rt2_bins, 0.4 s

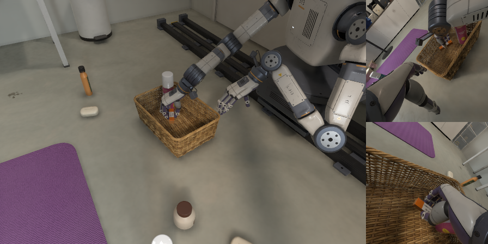R 651 -19 78, 0 0 -100, 100 -9 0, 17, tips 14 29 124, 21 61 125, 4 61 125, -13 60 122, -28 58 109. L 421 120 203, 0 0 -100, -100 0 0, 96, tips 15 12 123, 21 -106 124, 4 -106 125, -13 -107 122, -28 -104 102. Base. Camera 772 833 817, -15 -73 -67, -98 21 0

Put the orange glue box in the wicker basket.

0 128 128 91 128 128 128 250 128 128 128 128 128 128 128 128 128 128 127 127 128 128 128 128 128 128 128 128 128 0 128 128 128 128 128 128 128 128 128 128 128 128 128 128 128 128 128 128
